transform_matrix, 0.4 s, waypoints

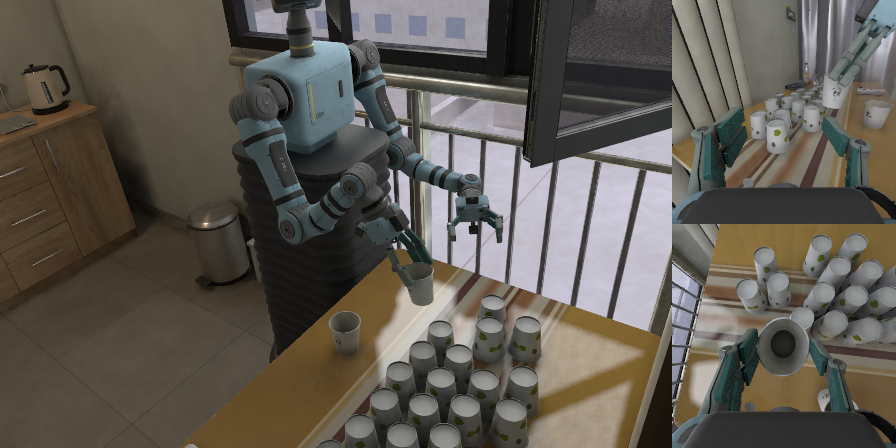R 481 -225 189, 52 8 -85, 11 -99 -3, 64. L 515 1 158, 51 -86 -2, -86 -50 -7, 95. Camera 979 -1016 902, -57 63 -53, 78 62 -10
right matrix: 0.848 0.110 0.519 0.481 0.079 -0.994 0.080 -0.225 0.524 -0.027 -0.851 0.189; gripper: 0.064
left matrix: -0.055 -0.861 0.505 0.515 -0.054 -0.503 -0.863 0.001 0.997 -0.074 -0.019 0.158; gripper: 0.095

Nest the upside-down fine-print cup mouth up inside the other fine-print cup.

right matrix: 0.820 -0.373 0.434 0.367 -0.336 -0.928 -0.162 -0.344 0.463 -0.012 -0.886 0.178
left matrix: -0.058 -0.862 0.504 0.515 -0.050 -0.501 -0.864 0.000 0.997 -0.075 -0.014 0.158
